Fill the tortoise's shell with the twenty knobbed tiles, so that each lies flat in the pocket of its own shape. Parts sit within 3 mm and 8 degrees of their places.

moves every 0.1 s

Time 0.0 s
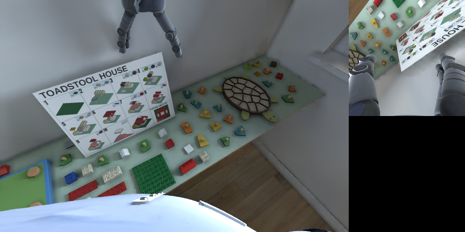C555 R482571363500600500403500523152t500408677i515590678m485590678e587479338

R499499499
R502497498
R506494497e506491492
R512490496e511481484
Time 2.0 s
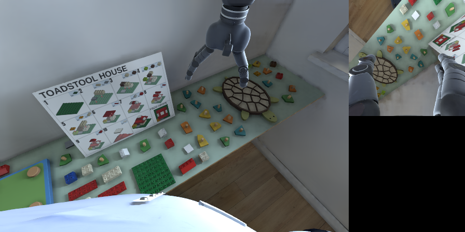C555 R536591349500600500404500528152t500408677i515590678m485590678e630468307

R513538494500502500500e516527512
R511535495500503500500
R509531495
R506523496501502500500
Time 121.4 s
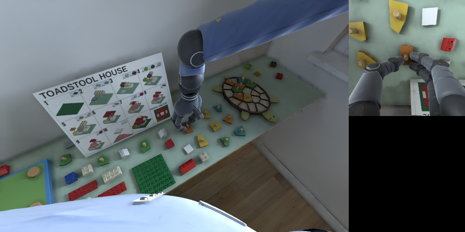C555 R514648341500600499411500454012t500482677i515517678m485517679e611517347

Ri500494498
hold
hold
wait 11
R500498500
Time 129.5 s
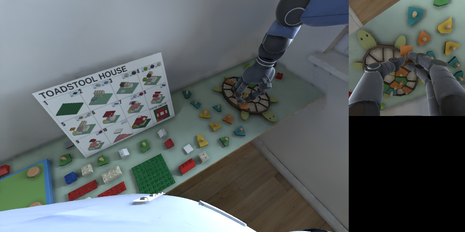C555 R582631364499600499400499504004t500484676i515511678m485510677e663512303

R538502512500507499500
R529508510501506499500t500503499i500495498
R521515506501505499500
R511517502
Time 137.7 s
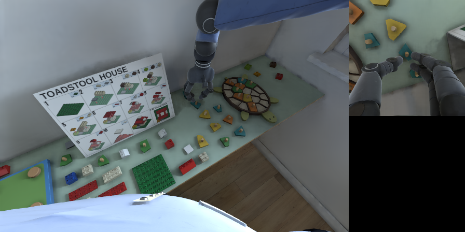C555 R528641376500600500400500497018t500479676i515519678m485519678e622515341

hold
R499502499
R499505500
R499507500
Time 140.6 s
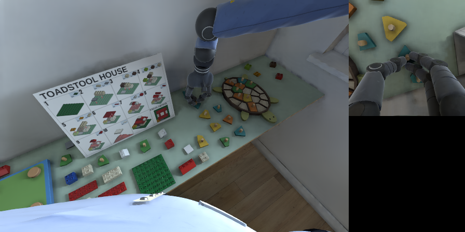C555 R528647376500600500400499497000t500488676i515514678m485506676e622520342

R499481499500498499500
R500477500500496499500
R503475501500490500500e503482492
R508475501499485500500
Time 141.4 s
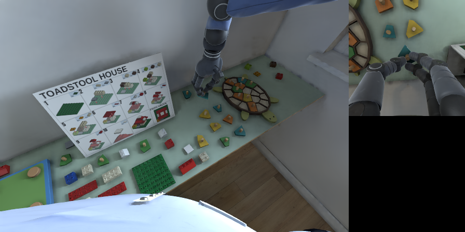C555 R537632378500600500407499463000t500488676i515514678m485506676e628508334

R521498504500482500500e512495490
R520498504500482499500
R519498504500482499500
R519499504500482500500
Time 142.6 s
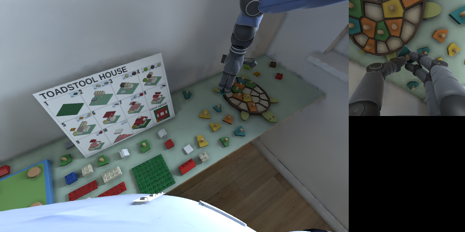C555 R562632384500600499463499407000t500488676i515514678m485506676e640503323

R517499504500482500500
R517498503500482500500
R517497504500482500500
R517498504500482500500
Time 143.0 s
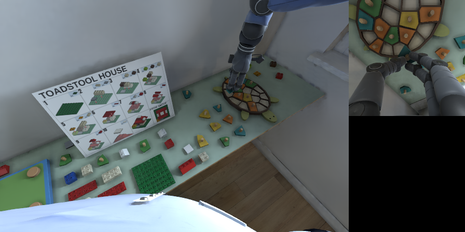C555 R570631386500600499489499401000t500488676i515514678m485506676e643500319

R517499504500482500500e505496494
R516499503500482500500
R517499503500482499500
R517499503501482500500
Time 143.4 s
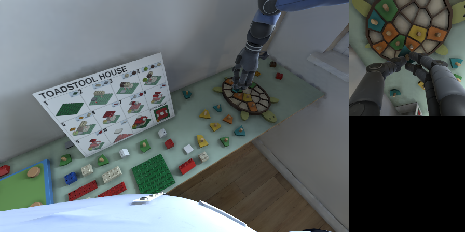C555 R578632388500600499516499401000t500488676i515514678m485506676e645498317

R517498504501482500500e511507493
R518498503500482500500e514513494
R518499503500482500500
R518498504500483500500
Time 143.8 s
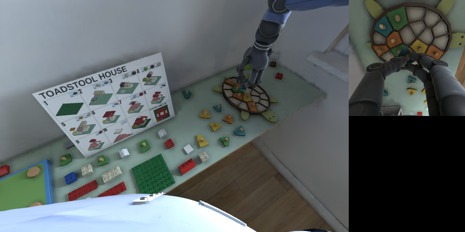C555 R586632389499600499542499409000t500488676i515514678m485506676e650501313

R518498504500482499500
R519498503500482499500e510508494
R520498504500482500500e515516493
R521499504500482500500
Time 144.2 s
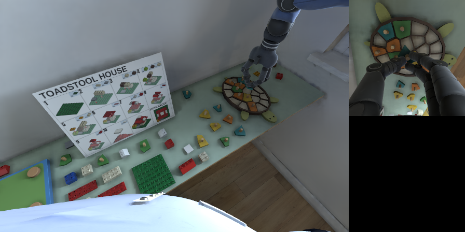C555 R595631391500600499565499424000t500488676i515514678m485506676e654503310

R521499504500482500500
R520498504501482500500
R522499504501482499500
R523501504500482499500e508509496
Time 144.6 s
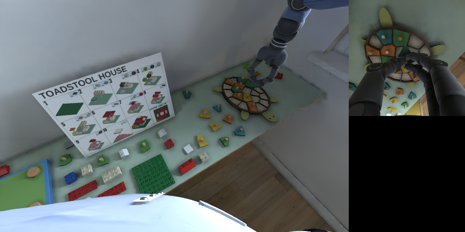C555 R604632393500600499583500444000t500488676i515514678m485506676e656503307

R521507505500483500500e511519498
R518514504500485500500
R511516502500490499500
R504513501500495499500
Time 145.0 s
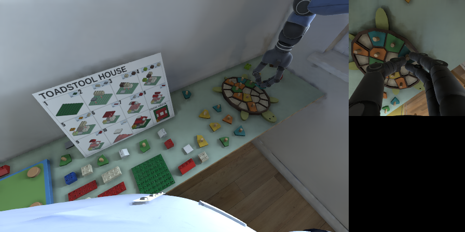C555 R612637395500600498593499463000t500488676i515514678m485506676e659509307

R500510500
R499507499
R499504499501500500500
R499502499
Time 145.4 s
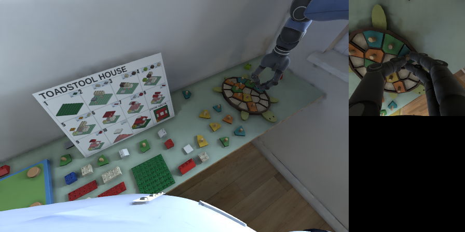C555 R612641395500600499594499465000t500488676i515514678m485506676e659511308

hold
hold
hold
R499499499
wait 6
R500498499500499500500
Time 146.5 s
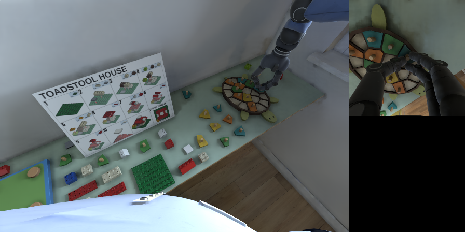C555 R612642395500600499594499465000t500488676i515514678m485506676e660511308

R500499499
R500499499500499500500
R500500499500499500500
R500499499500499500500t500504499i500490496
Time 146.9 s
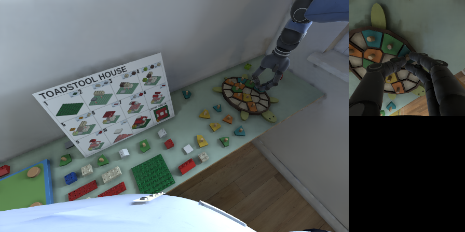C555 R613642395500600499594500466000t500488676i515514678m485506676e660511307

R500500498
hold
R499500499
hold
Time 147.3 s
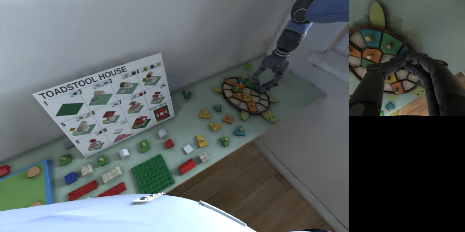C555 R613643395500600499594500467000t500487677i515513678m485506676e660512307

R498500500
R499500499
R499500499
R499500499
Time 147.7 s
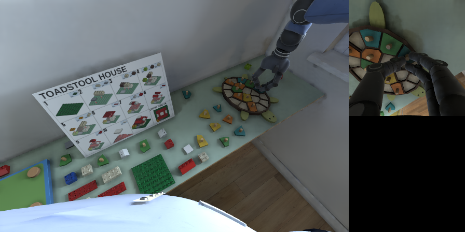C555 R613643395500600499594500467000t500487677i515513678m485506676e660512307

hold
R499500500e501508501
R499501500e503512501
R499501499e505514501
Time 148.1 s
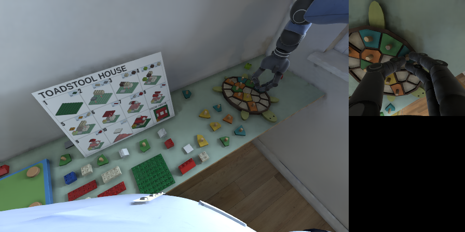C555 R613643395500600499594500467000t500487677i515513678m485506676e661513308

Re500502501
hold
hold
hold
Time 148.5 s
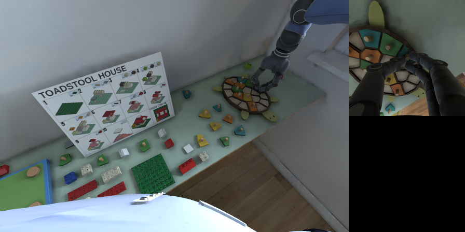C555 R613643395500600499594500467000t500487677i515513678m485506676e661513308

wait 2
Rt500505498i500492497
Rt500502499i500496499
Rt500499500i500501500
Rt500498500i500502500m500502500
Rt500497500i500503500m500504500
Rt500496500i500504500m500505500
Rt500493500i500506500m500509501
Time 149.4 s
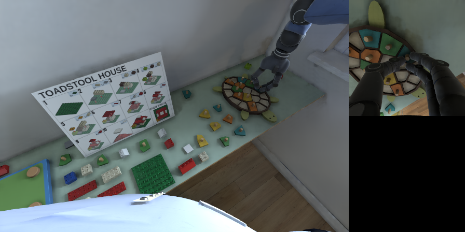C555 R613644395500600499594500467006t500484676i515517678m485509676e661513307

Rt500493500i500503500m500509502
Rt500493500m500508502
hold
hold
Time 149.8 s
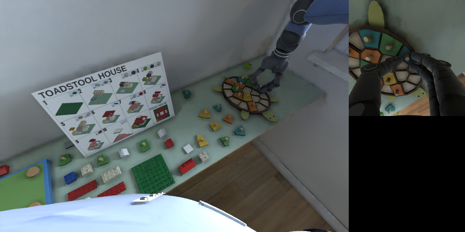C555 R613644395500600499594500467020t500476676i515520678m485518678e661513307

Rt500498500m500502500
Rt500502499i500498499m500499499
Rt500506499i500495499m500496499
Rt500508498i500494498m500495499
Rt500499501i500501501m500502501
R499495499t500498501
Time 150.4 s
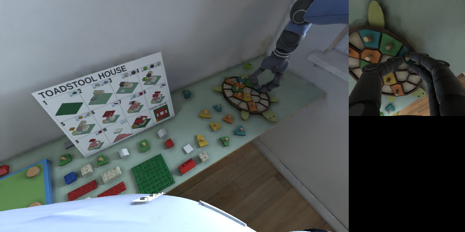C555 R613644395500600499594500467012t500481675i515516677m485515677e661513307

R499491499i500504501
R499486499
R499483499
R499481499
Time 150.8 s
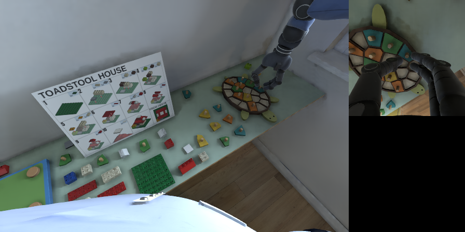C555 R613639395500600499594500467018t500479676i515519678m485519678e661511306

R499479500
R499481500
R498486500
R498493499
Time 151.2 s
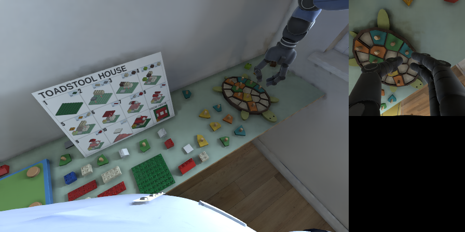C555 R613632395500600499594500467018t500479676i515519678m485519678e661508305

R499496500
hold
hold
hold
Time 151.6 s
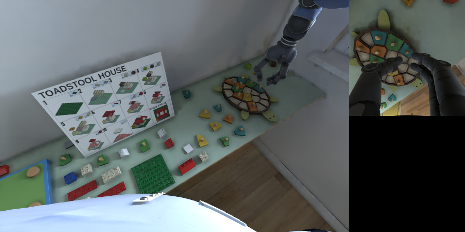C555 R613631395500600499594500467018t500479676i515519678m485519678e660507305

B497504500
B489513500
B479523500
B470533500
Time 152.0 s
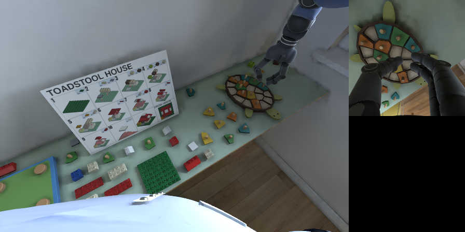C555 R612632395500600499594500467018t500479676i515519678m485519678e661507305

B464540500
B461543500
B461543500
B464540500
